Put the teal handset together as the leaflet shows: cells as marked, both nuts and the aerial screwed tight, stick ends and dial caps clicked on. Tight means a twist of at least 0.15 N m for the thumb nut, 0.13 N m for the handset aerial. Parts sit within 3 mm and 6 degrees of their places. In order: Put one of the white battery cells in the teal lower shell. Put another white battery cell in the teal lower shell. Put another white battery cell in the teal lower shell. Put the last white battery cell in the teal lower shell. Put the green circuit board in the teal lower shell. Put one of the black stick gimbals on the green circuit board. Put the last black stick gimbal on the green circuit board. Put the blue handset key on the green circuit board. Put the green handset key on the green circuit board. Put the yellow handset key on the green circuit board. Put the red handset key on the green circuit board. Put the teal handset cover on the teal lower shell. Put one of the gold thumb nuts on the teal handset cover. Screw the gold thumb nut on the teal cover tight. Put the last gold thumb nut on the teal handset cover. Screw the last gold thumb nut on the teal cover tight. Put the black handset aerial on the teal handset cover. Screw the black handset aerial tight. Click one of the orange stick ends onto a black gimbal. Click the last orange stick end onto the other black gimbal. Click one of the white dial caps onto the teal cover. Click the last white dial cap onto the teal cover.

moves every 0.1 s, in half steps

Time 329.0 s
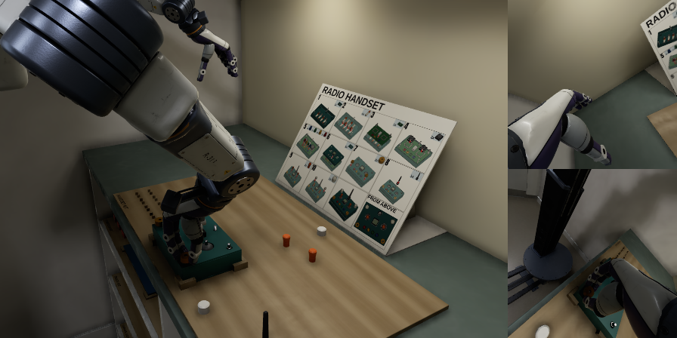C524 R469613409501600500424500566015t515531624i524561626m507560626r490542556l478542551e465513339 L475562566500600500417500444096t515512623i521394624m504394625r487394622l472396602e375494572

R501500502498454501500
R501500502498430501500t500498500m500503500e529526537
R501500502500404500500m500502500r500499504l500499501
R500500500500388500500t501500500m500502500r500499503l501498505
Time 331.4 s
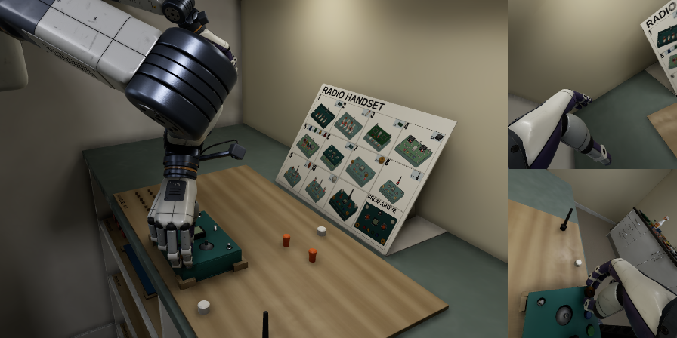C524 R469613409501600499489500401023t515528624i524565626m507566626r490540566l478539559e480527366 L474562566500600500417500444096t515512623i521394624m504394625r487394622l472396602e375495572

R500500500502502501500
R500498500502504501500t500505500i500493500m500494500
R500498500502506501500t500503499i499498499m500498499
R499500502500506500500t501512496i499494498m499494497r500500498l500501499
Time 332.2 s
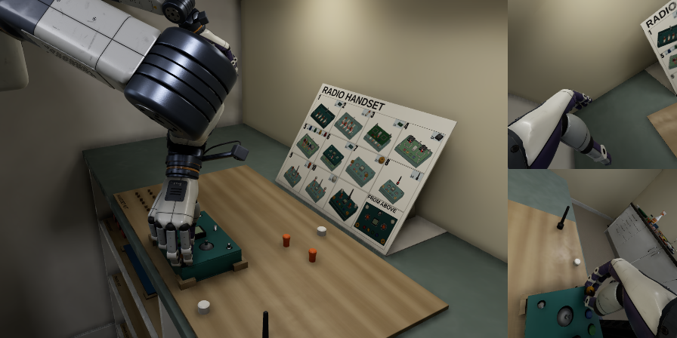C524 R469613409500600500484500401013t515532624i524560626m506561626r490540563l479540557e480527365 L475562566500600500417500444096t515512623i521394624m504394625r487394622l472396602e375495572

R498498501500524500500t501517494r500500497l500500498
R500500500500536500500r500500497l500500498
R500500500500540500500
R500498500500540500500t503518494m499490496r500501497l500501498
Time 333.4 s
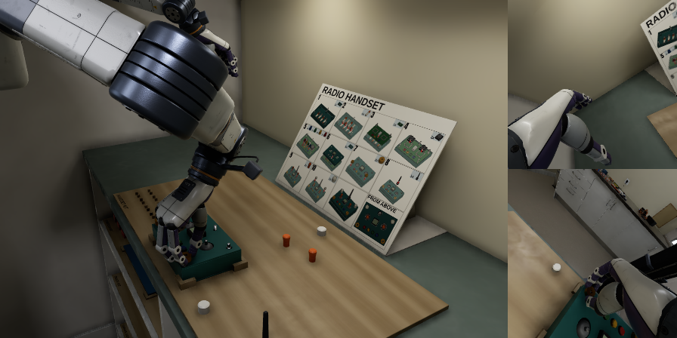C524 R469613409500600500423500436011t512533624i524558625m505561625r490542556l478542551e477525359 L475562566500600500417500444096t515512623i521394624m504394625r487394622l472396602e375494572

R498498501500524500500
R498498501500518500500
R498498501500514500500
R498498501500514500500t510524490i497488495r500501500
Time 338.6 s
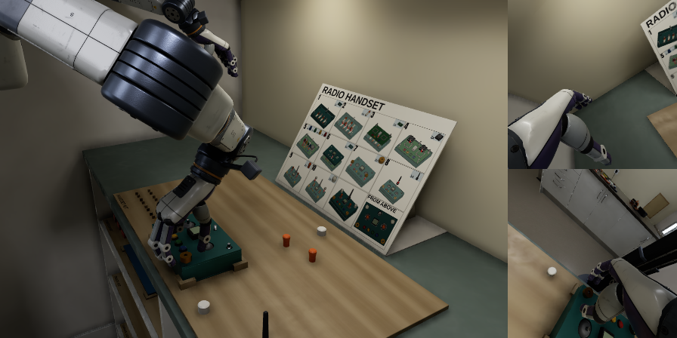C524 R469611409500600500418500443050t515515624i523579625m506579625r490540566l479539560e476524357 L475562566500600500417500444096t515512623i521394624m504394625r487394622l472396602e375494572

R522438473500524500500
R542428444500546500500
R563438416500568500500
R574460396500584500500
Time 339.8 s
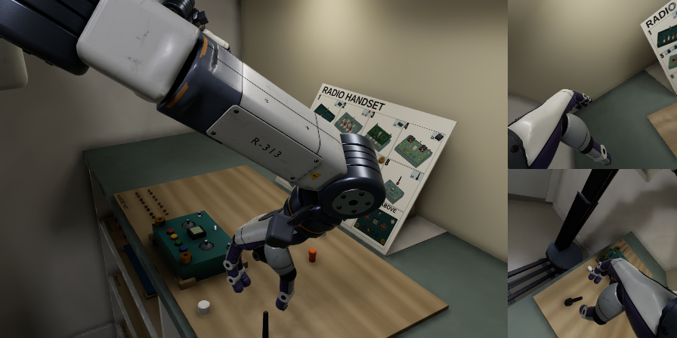C524 R502598364500600500422500563052t515514624i523580625m506580625r490540566l479539560e461503334 L474562566500600500417500444096t515512623i521394624m504394625r487394622l472396602e375494572

R507520494
hold
hold
R498500501
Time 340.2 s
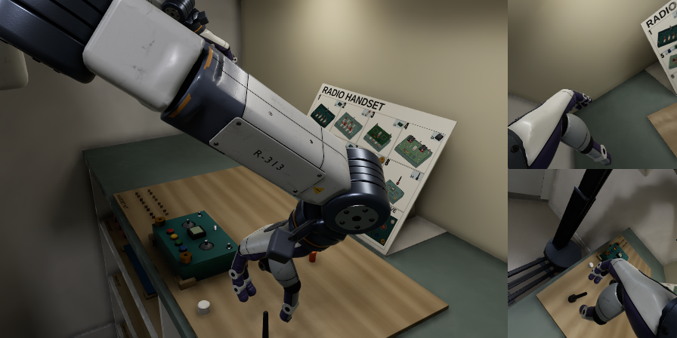C524 R503601363500600500424500565052t515514624i523580625m506580625r490540566l479539560e462505335 L475562566500600500417500444096t515512623i521394624m504394625r487394622l472396602e375494572

hold
hold
hold
R501518502t500506500i500495500m500495500
R501536502
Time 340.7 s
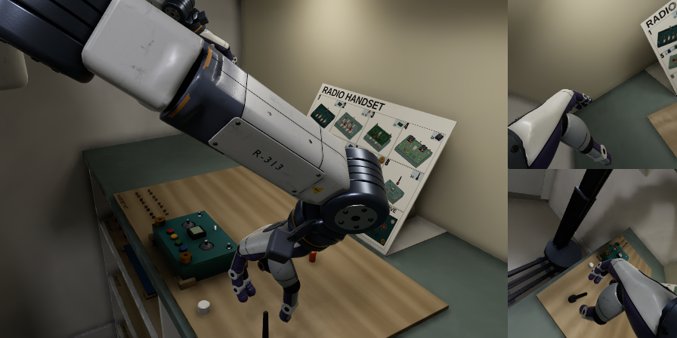C524 R503601363500600500424500565050t515515624i523579625m506579625r490540566l479539560e462505335 L474562566500600500417500444096t515512623i521394624m504394625r487394622l472396602e375494572

R500556500i500495500m500495500
R499564498t500504500i500496500m500495500
R500568500t500503500i500496500m500495500e520536526
R500564500t500503500i500496500m500495500e520534528
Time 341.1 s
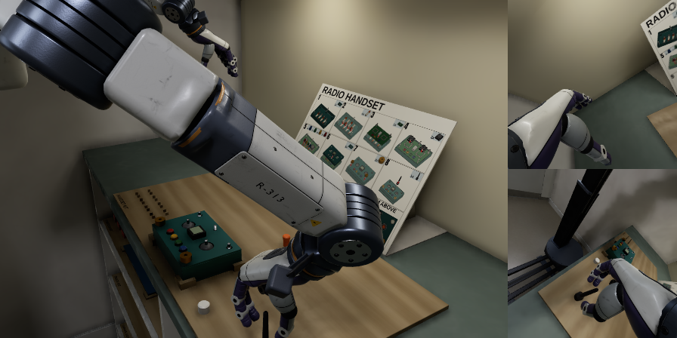C524 R503611363500600500424500565038t515520624i523573625m506573625r490540566l479539560e466512339 L474562566500600500417500444096t515512623i521394624m504394625r487394622l472396602e375494572

R502554499499500498500t500503500i500496500m500495500
R500544500t500503500i500496500m500495500
R498532501t500504500i500496500m500495500
R500520500t500504500i500496500m500495500
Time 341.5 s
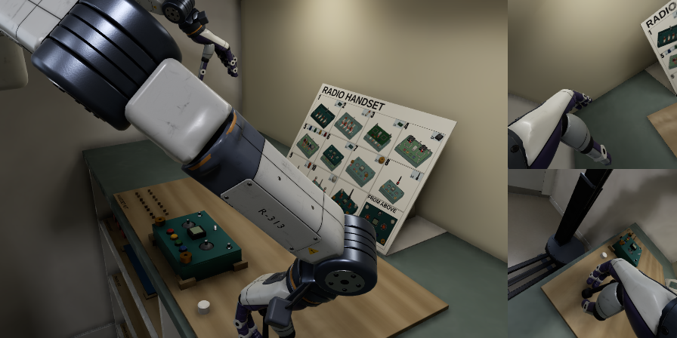C524 R503622364500600500424500565028t515524624i523568625m506566625r490540566l479539560e468517344 L475562566500600500417500444096t515512623i521394624m504394625r487394622l472396602e375494572

Rt500504500i500496500m500495500
Rt500504500i500496500m500495500
Rt500504500i500496500m500495500
Rt500504500i500496500m500495500
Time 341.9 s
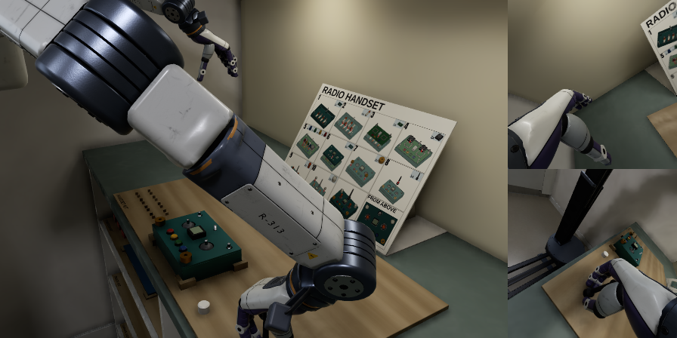C524 R503623364500600500424500565019t515528624i523563625m506561625r490540566l479539560e468518344 L475562566500600500417500444096t515512623i521394624m504394625r487394622l472396602e375494572

R500500500t500504500i500496500m500495500
Rt499499500i500496500m500500499
Ri500495500m500501499
Rt500503499i500499500m500497499
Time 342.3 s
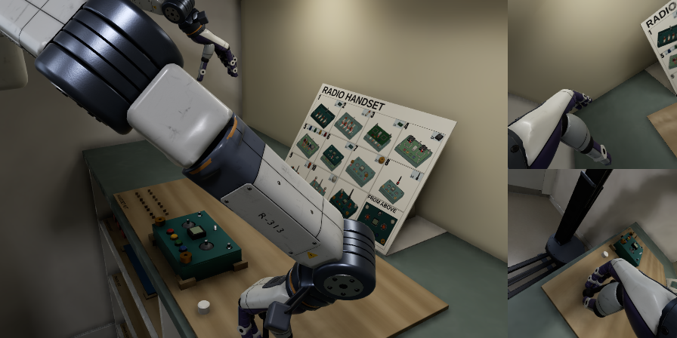C524 R503623364500600500424500565015t515529625i524559626m506559626r490540566l479539560e468518344 L474562566500600500417500444096t515512623i521394624m504394625r487394622l472396602e375494572

Rt500508499i499498499m500494499r500500499l500500499
Rt501507499i499499499m500495499r500500497l501500497
Rt500507499i499497499m500495498
Rt500508498r500500497l501501497
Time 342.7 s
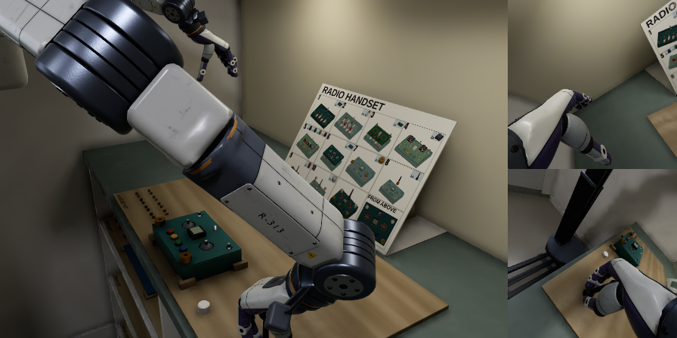C524 R503623364500600500424500565013t515531625i523559625m507558626r490540564l479539557e468518344 L474562566500600500417500444096t515512623i521394624m504394625r487394622l472396602e375494572

Rm499494498r500500497l501500497
Rl500500498
Rr500500497l500500498
hold
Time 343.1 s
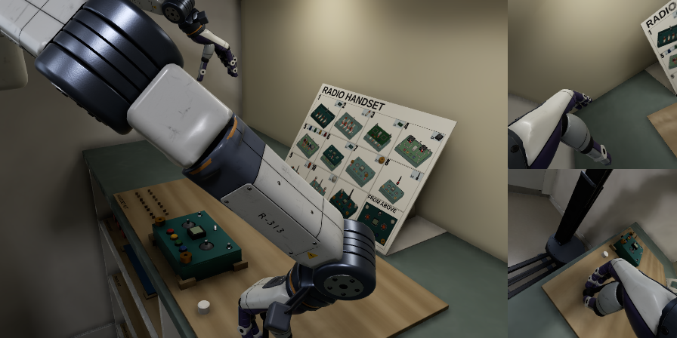C524 R503623364500600500424500565012t515531625i523559625m506558626r490540561l479539555e468518344 L474562566500600500417500444096t515512623i521394624m504394625r487394622l472396602e375494572

R500498500r500501497l500501498
R500484500
R499464504500496500500
R491436527500480500500m500495497r500501498l500501499
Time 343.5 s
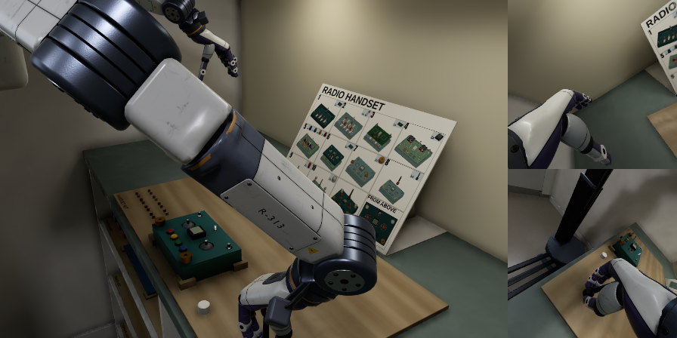C524 R503620364500600500423500564012t515531625i523559625m506558626r490541558l479540553e468516343 L475562566500600500417500444096t515512623i521394624m504394625r487394622l472396602e375494572

R482418555500458500500
R471420589500434500500
R466442609500418500500t499509497m500494497r499501499l500501499
R463468625499406502500t499510497i500496498
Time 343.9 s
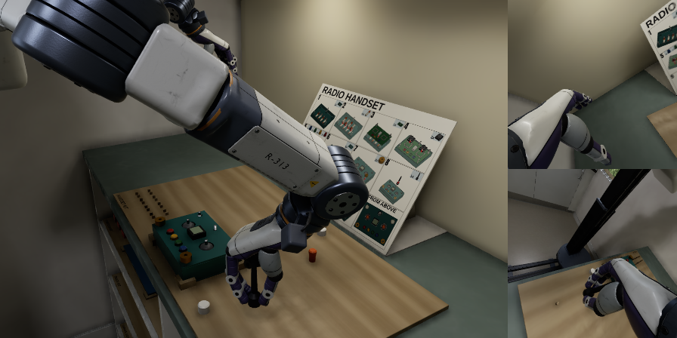C524 R499607375501600500408501539012t515531625i523559625m506558625r490542557l478541552e468510341 L474562565500600500417500444096t515512623i521394624m504394625r487394622l472396602e375494572

R463486627499404502500t499511497i500495498m500493497e546532560
R463496625499404502500t500511497e552538575
R462500623500406500500i499496499r500501500e554538587
R460500624500406500500i499497499
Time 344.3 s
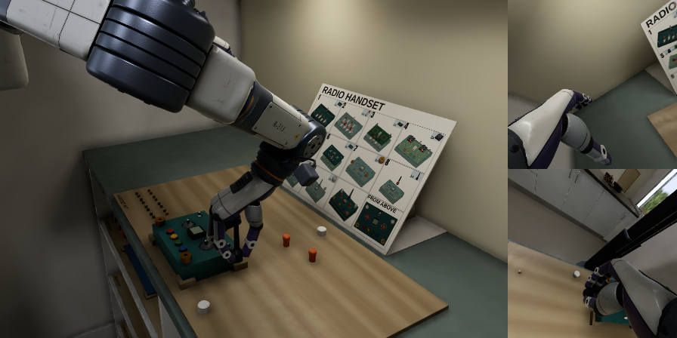C524 R491604401500600500405500470011t515532624i524558625m506557625r489543556l478542551e477517354 L475562566500600500417500444096t515512623i521394624m504394625r487394622l472396602e375494572

R460500624500406500500
R460500622498406501500
R463502619498410501500
R467506603500422500500
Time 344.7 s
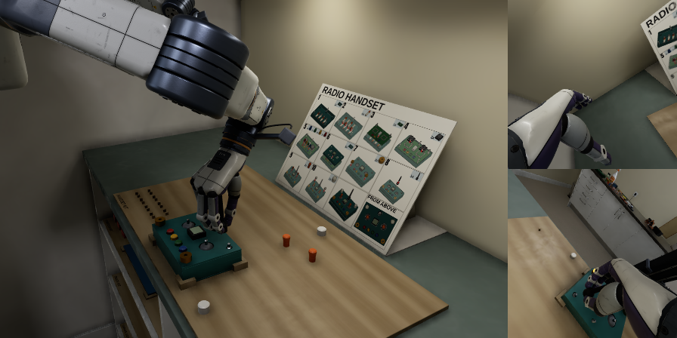C524 R484604424500600500440500420011t515532624i524558625m506558625r490543556l478542551e485525375 L474562566500600500417500444096t515512623i521394624m504394625r487394622l472396602e375494572

R474512584500436500500e521512596
R481518551500460500500e515498568
R491518526500480500500t500508498i500498500m500494498e510492543
R497514505
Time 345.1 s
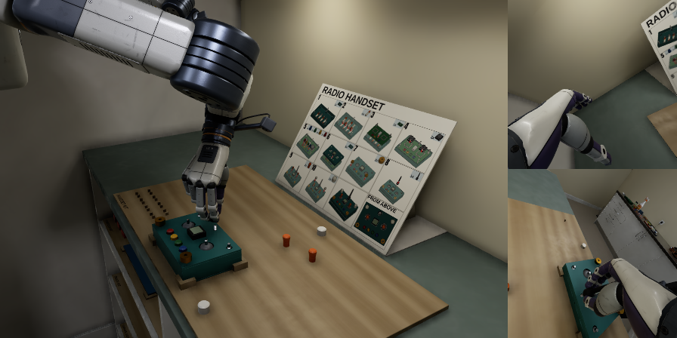C524 R480607436500600500467500405012t515532624i524559625m506558626r490543556l478542551e487526389 L474562566500600500417500444096t515512623i521394624m504394625r487394622l472396602e375494572

R500510500
R500508500i499498499
hold
hold
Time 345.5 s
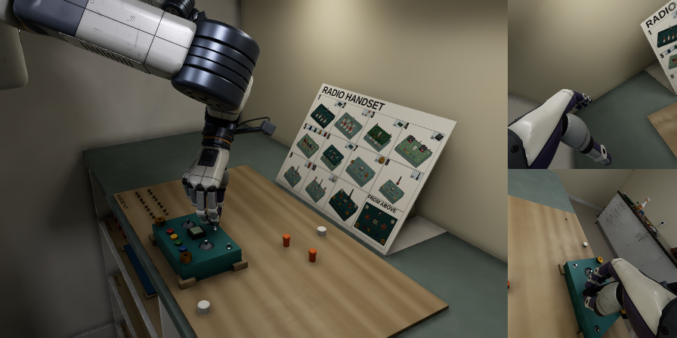C524 R480609436500600500468500405012t515531624i524559625m506558626r490543556l478542551e487526390 L475562566500600500417500444096t515512623i521394624m504394625r487394622l472396602e375494572

R500500500500498500500
hold
hold
R500500500
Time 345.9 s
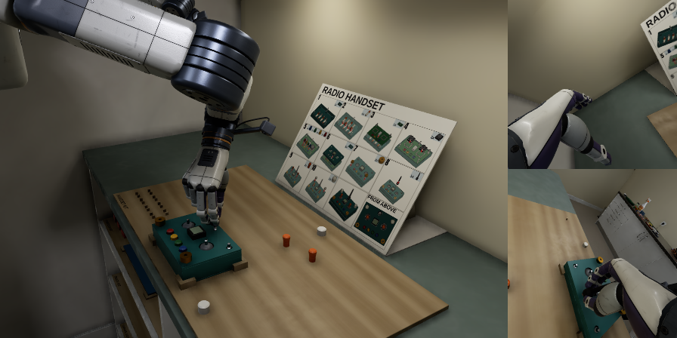C524 R480609436500600500468500405012t515531624i524559625m506558626r490543556l478542551e487526390 L475562566500600500417500444096t515512623i521394624m504394625r487394622l472396602e375494572

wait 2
Re496510495
Re488526489
Re482538482
Re478544481
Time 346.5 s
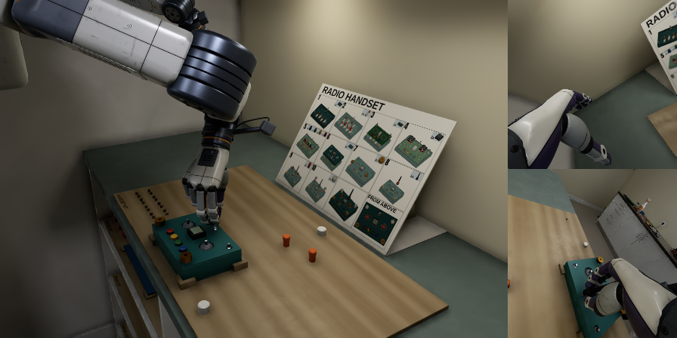C524 R480609436500600500468500405012t515531624i524559625m506558626r490543556l478542551e486530388 L474562566500600500417500444096t515512623i521394624m504394625r487394622l472396602e375494572

Re475548484
Re473546487
Rm499493496e476538490
hold
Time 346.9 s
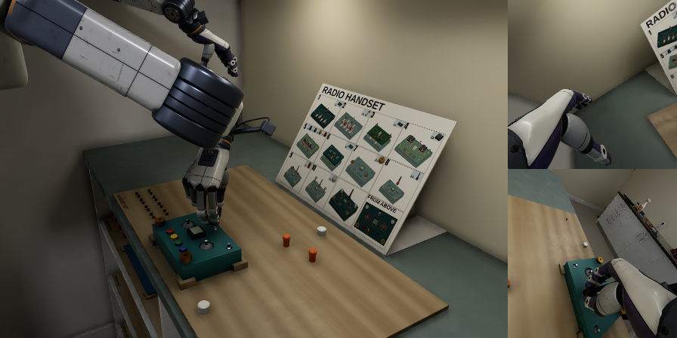C524 R480609436500600500468500405012t515531624i524559625m506558626r490543556l478542551e481539385 L474562566500600500417500444096t515512623i521394624m504394625r487394622l472396602e375494572

hold
hold
R500502500
R502504499
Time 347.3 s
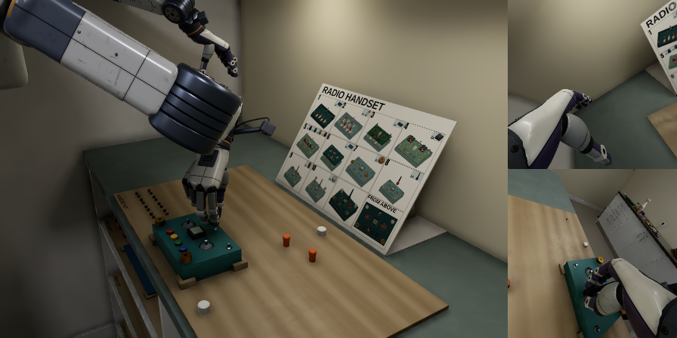C524 R480609436500600500468500405012t515531624i524559625m506557625r490543556l478542551e480539385 L474562566500600500417500444096t515512623i521394624m504394625r487394622l472396602e375494572

R502506499500502500500e504494501
R502506499e509488504
R500508500e509486504
R500510500e507488504
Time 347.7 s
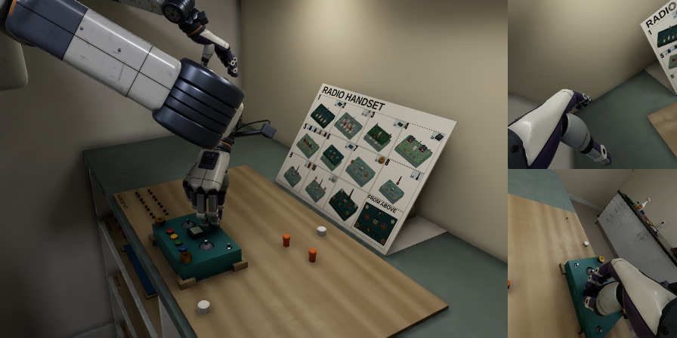C524 R480610436500600500467500405012t515531624i524559625m506557625r490543556l478542551e482538386 L475562566500600500417500444096t515512623i521394624m504394625r487394622l472396602e375494572

R500510500e505490505
R500510500e505492505
R500510500e505492505
hold
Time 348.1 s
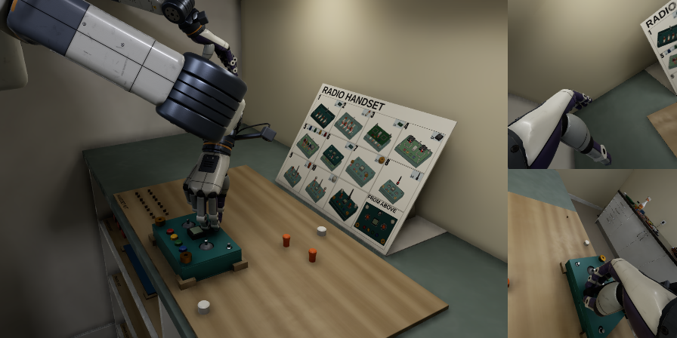C524 R480612436500600500468500405012t515531624i524559625m506557625r490543556l478542551e483536387 L474562566500600500417500444096t515512623i521394624m504394625r487394622l472396602e375494572

R500500500t500509497
Rt500510497
hold
hold
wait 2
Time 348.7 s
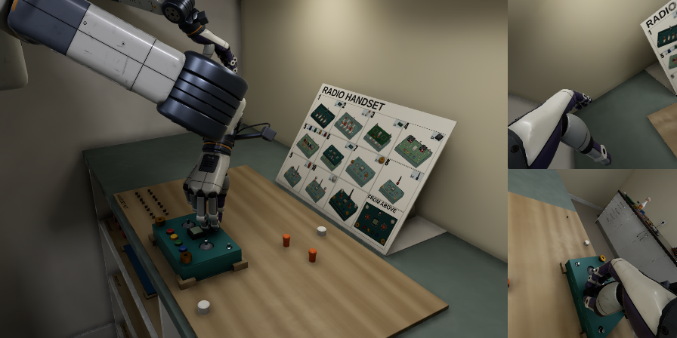C524 R480612436500600500468500405011t515532624i524559625m505557625r490543556l478542551e483536387 L474562566500600500417500444096t515512623i521394624m504394625r487394622l472396602e375494572

R501502502500514500500
R501502502500530500500e506488500
R501502502500558500500e512476497
R501502502500580500500t499510497i499496499m500492497
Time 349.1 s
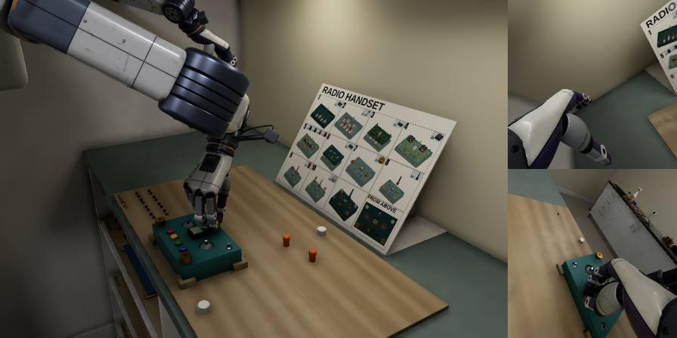C524 R480612436500600500452500412011t515532624i524559625m506558625r490543556l478542551e484534387 L474562566500600500417500444096t515512623i521394624m504394625r487394622l472396602e375494572

R501502502500606500500
R500502500502618499500
R500502500502626499500
R502502499502628499500m500492496
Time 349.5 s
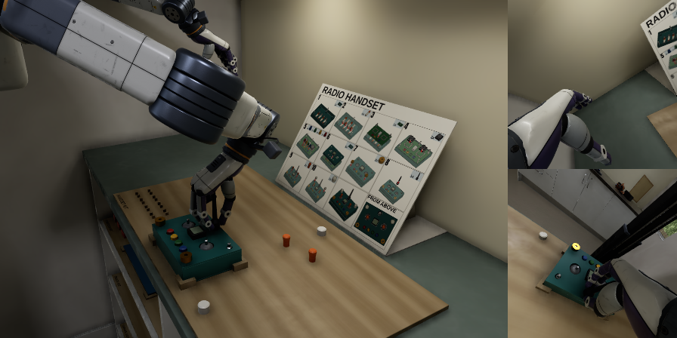C524 R480612436501600500406500467011t514532624i524559625m506557625r490543556l478542551e482534377 L474562566500600500417500444096t515512623i521394624m504394625r487394622l472396602e375494572

R502502499501628502500
R502502499500628500500
R502502499500630500500e463470405
R502502499502628499500
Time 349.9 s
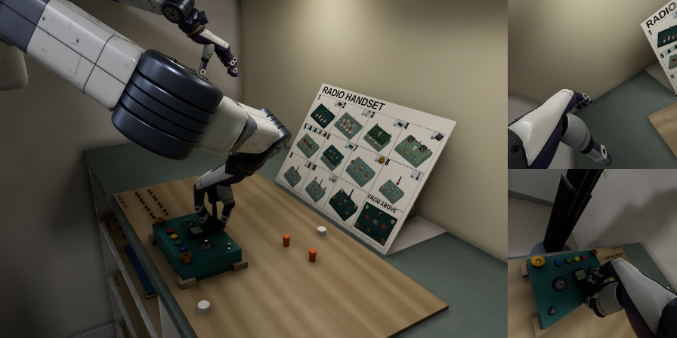C524 R480612437500600499413500549011t514532624i523559625m506558625r490543556l478542551e475531360 L474562566500600500417500444096t515512623i521394624m504394625r487394622l472396602e375495572

R501502498502618499500
R503502497501612498500
R503502497499598498500
R501502498502582499500
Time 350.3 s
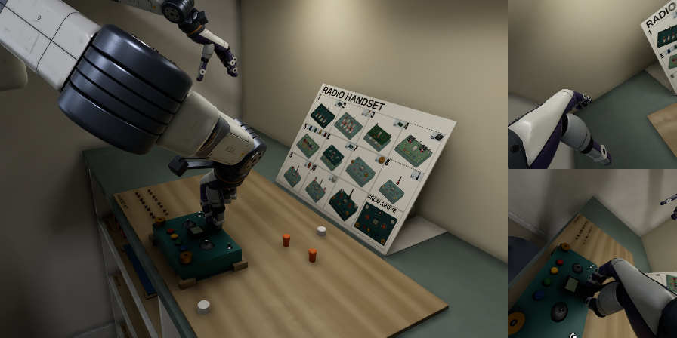C524 R480612437500600499468501595011t514532624i524559625m506558625r490543556l478542551e469524347 L474562566500600500417500444096t515512623i521394624m504394625r487394622l472396602e375495572

R501502498502568499500
R499502498500564500500e479498477
R499502498500564500500e468516476
R498502501500566500500e456538475
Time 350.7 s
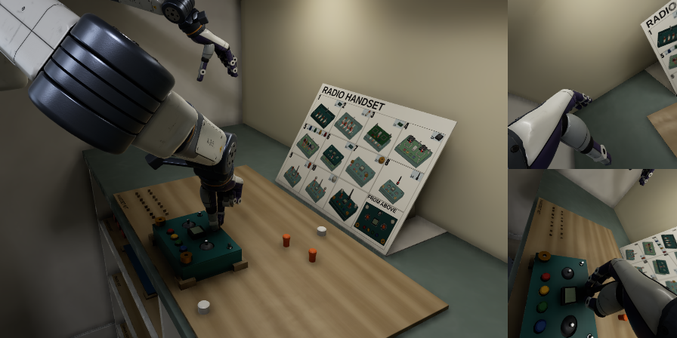C524 R480612437500600499511501599011t514532624i523559625m506558625r490543556l478542551e465523343 L474562566500600500417500444096t515512623i521394624m504394625r487394622l472396602e375494572

R498502499500568500500e448550477
R498502499500572500500
R498502501498588501500t502511497
R498502501498610501500
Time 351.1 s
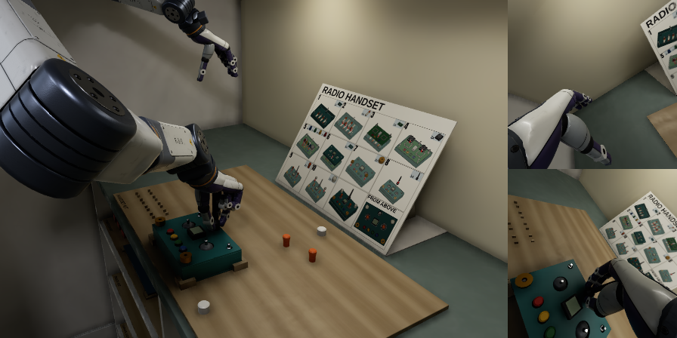C524 R480612437500600500555500583011t513532624i523558625m506558625r490543556l478542551e456534340 L475562566500600500417500444096t515512623i521394624m504394625r487394622l472396602e375494572

R500502500500624500500
R500502500499626498500
R498502501498610499500
R498502501498584501500
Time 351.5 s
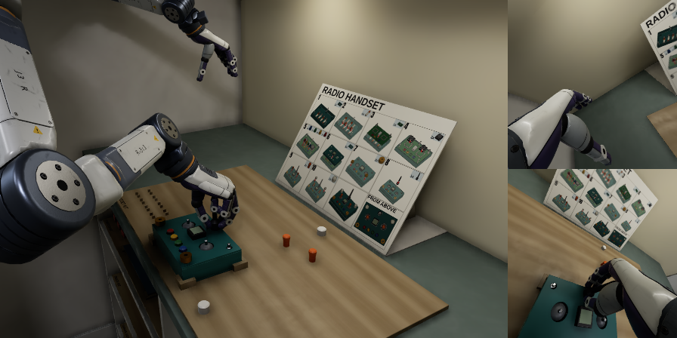C524 R480612436500600501598500520011t514532624i523558625m506558625r490543556l478542551e440557349 L474562566500600500417500444096t515512623i521394624m504394625r487394622l472396602e375494572

R498502501498548501500
hold
R498502501498504501500
Rt501508498i500498499m500493497
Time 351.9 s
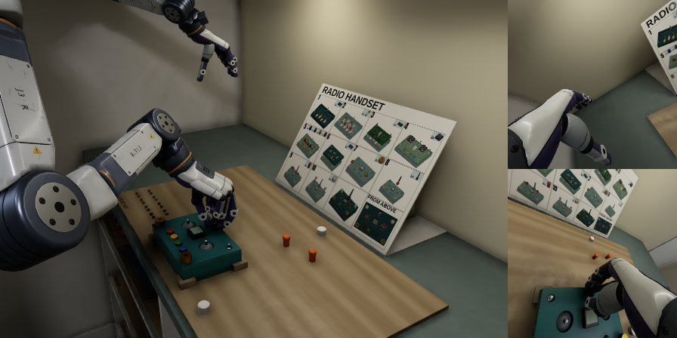C524 R480612436501600500600499499011t514532624i523559625m506558625r490543556l478542551e436564355 L474562566500600500417500444096t515512623i521394624m504394625r487394622l472396602e375494572

hold
R498502501501498502500t500504499i500499500m500496499
R497502503501494502500t500501500i499500500m500499500
R497502503501488502500t500498500i499502500m500502500
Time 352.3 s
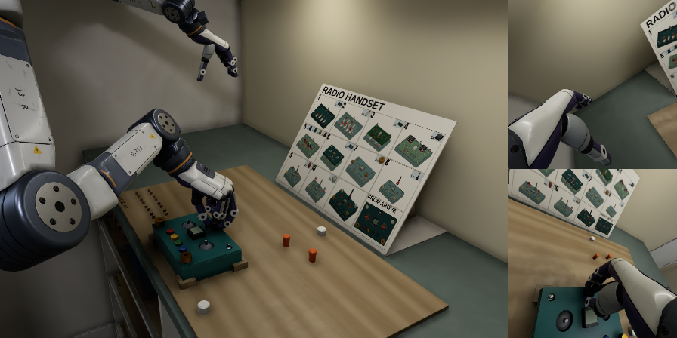C524 R480612436500600500600500501013t514531624i524560625m506559626r490543556l478542551e436564355 L474562566500600500417500444096t515512623i521394624m504394625r487394622l472396602e375494572

R497502503500482500500t500496500i500504500m500504500
R498502501500468500500i500503500
R500500500500444500500t500499500m500502500
R500500500501420502500e557410436
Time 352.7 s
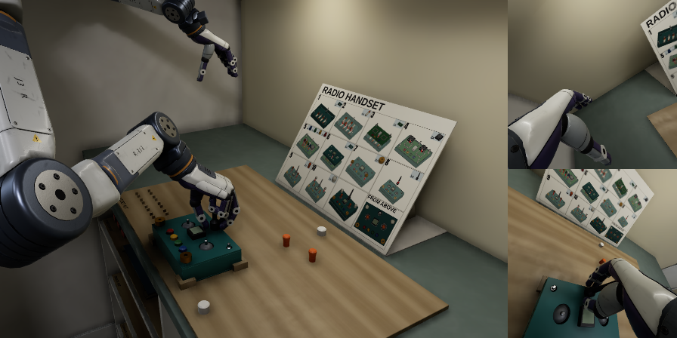C524 R480612437500600499596500527019t515528624i523563625m506562625r490543556l478542551e439558349 L474562566500600500417500444096t515512623i521394624m504394625r487394622l472396602e375494572

R500500500501398502500
R499500498502390501500
R501498498502390501500
R501498498502400501500
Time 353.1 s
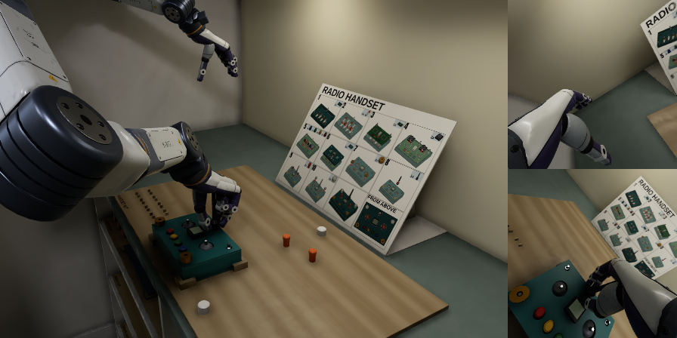C524 R480612436499600499556501583018t515529624i523563625m506563625r490543556l478542551e453537340 L475562566500600500417500444096t515512623i521394624m504394625r487394622l472396602e375494572

R502498499502414501500
R502498501502428499500
R504498499502436499500
R504498499502436499500i500502500m500502500r500499502l500499501
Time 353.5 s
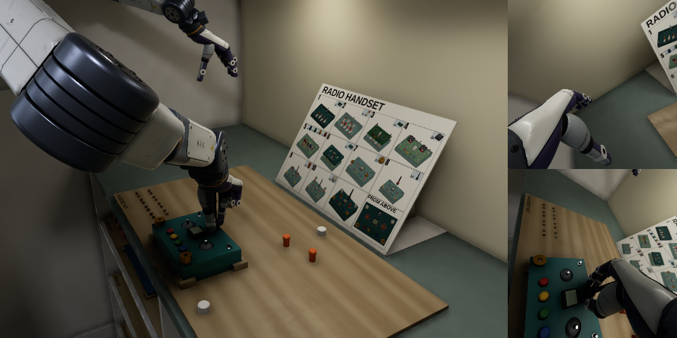C524 R480612436500600499512501599019t515529624i523563625m506562625r490543556l478542551e462526342 L474562566500600500417500444096t515512623i521394624m504394625r487394622l472396602e375494572

R504498499502434501500r500500503l500500503
R501500502502432501500m500502500r500499504l500499504
R499500502501432502500l501497504
R499500502500418500500m500501500r500497504l501498505e524524539
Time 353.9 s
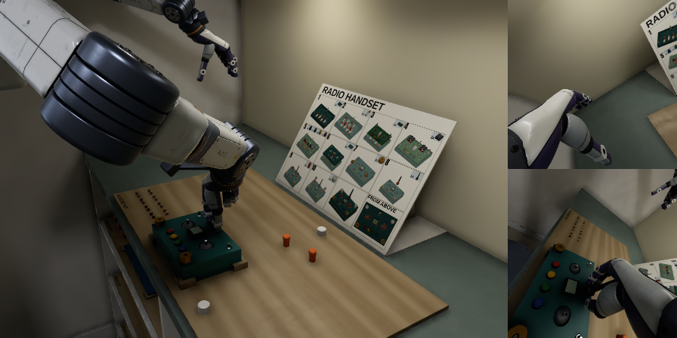C524 R480612436500600499468500595021t514529624i523565625m506565625r490542561l478539556e466526346 L475562566500600500417500444096t515512623i521394624m504394625r487394622l472396602e375494572

R501498502500400500500r500498504
R501498502502384499500r500499504
R499500502501380502500l501500502
R499500502500380500500r500500502
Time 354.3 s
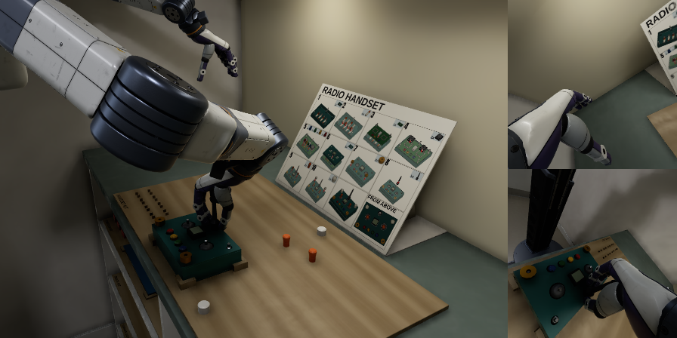C524 R480612437500600501418499557021t514529624i523565625m506565625r490540565l478539559e472533357 L475562566500600500417500444096t515512623i521394624m504394625r487394622l472396602e375494572

R500500500498380501500e538526591
R500500500498382501500
R500500500498380499500e537502587
R499502498499382498500
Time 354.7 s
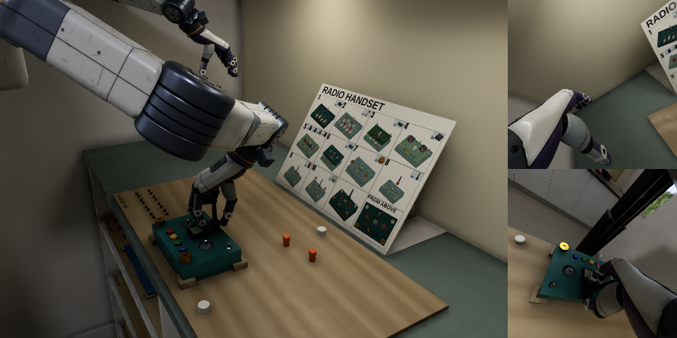C524 R480612437499600501404499474021t514529624i523564625m506565625r490540566l479539560e479537374 L475562566500600500417500444096t515512623i521394624m504394625r487394622l472396602e375494572

R501502498499380498500
R499502498499382498500
R500502500499382498500e522480556
R500502500499398498500e529460550
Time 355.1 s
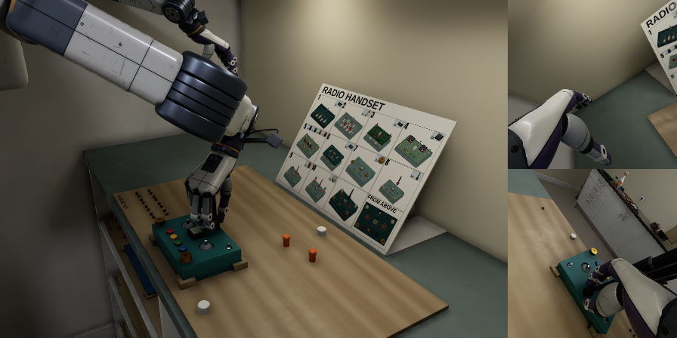C524 R480612437499600501449500414020t514529624i523565625m506563624r490540566l479539560e483536385 L474562566500600500417500444096t515512623i521394624m504394625r487394622l472396602e375494572

R502502499498422499500m500504501e525458539
R500500500498452499500
R499500498
R499500498500494500500
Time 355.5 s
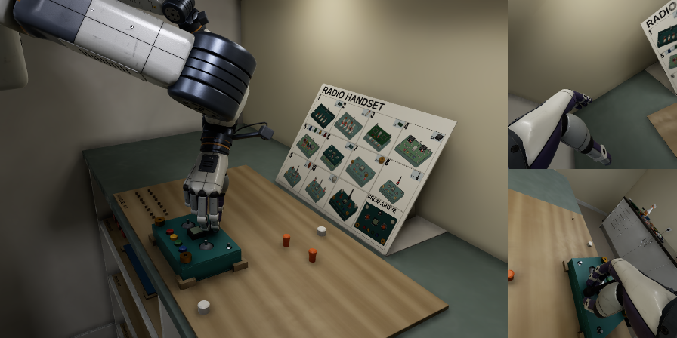C524 R480612437500600500475499403021t514529624i523565625m506565625r490540566l479539560e486530390 L474562566500600500417500444096t515512623i521394624m504394625r487394622l472396602e375494572

hold
hold
R500500500500506500500t501504500i500495500m500496500
R500500500502510499500
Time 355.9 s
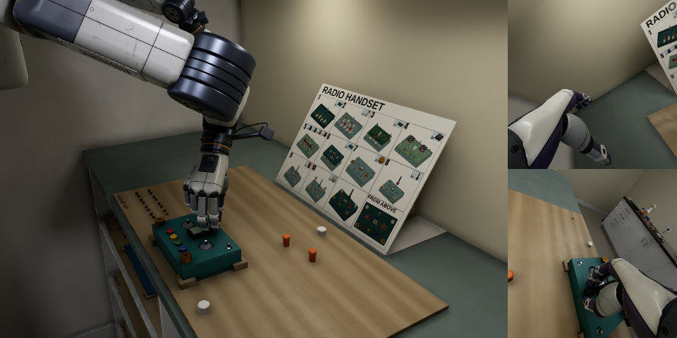C524 R480612437499600500474499403018t515530624i523562625m506564625r490540566l479539560e486530390 L474562566500600500417500444096t515512623i521394624m504394625r487394622l472396602e375494572

R500500500501522498500t500504500i500495500m500496500
R499500498500538500500t500499500i500499500m500496500
R500500500500564500500m500496500
R500500500500588500500m500498500
